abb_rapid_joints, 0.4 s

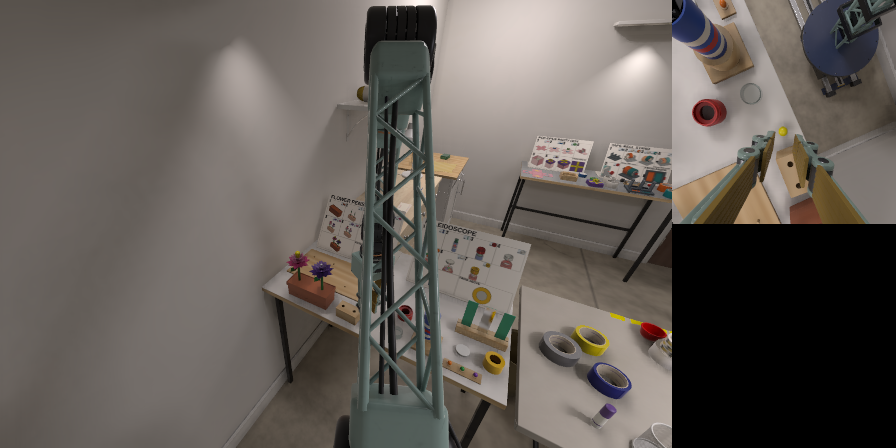R joints 65 43 127 4 11 -36, 290 -541 108, 1 1 -100, 53 85 2, 33. Torso joints 230. Base. Camera 27 132 884, 44 -74 -51, -86 -51 0
MoveAbsJ [64.8,43.1,126.8,3.6,10.6,-36.4], vmax, fine, tool0;
g_MoveTo 32.8;
Set_torso [229.9];
Set_base [0.0,0.0,0.0];

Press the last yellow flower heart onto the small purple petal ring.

MoveAbsJ [64.6,45.1,127.2,1.4,7.8,-37.1], vmax, fine, tool0;
Set_base [-0.2,0.0,0.0];
